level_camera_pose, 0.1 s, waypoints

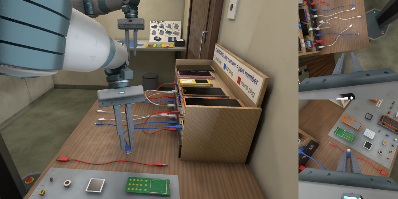R -65 355 414, 13 90 -42, -96 0 -29, 15. L -92 207 945, -2 98 -21, -100 0 8, 24. Camera 416, 0 45 89, 100 0 0
R484589353513590458404500471015 L477552486498598479400500508024

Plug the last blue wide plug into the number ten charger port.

R490589353524590463417499444000
